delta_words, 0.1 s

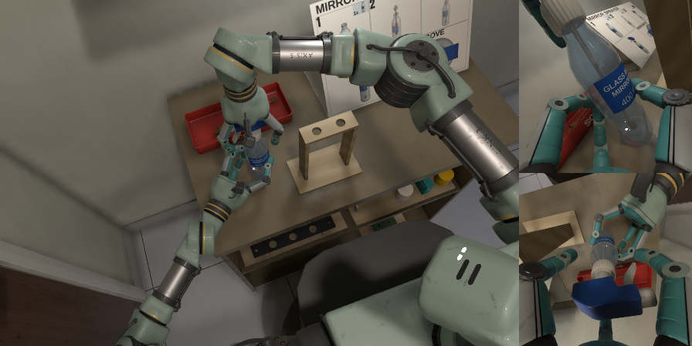R -88 691 415, 0 100 -1, -92 0 38, 92, tips 0 -54 146, 47 27 147, -46 27 147. L -100 798 421, 48 0 88, 88 0 -48, 40, tips 0 47 146, 7 -17 140, -8 -17 140. Base. Camera 883, -9 90 42, 99 10 0

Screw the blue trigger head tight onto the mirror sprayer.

R right 0 open 7t500494500i505503500m495503500 L right 0 tipaway 0 close 15t500463489i487518488m512517489 B500500500
